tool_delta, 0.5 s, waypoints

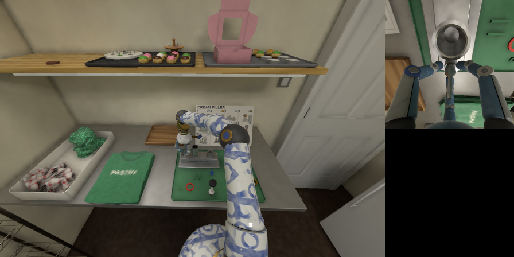R -48 623 602, 1 100 2, -52 2 -85, 31, tips 0 -23 146, 20 12 146, -20 12 146. Base. Camera 721, 0 60 80, 100 0 0

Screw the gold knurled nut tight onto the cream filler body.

R499499489500500500506t500497500i502502500m498501500 B500500500
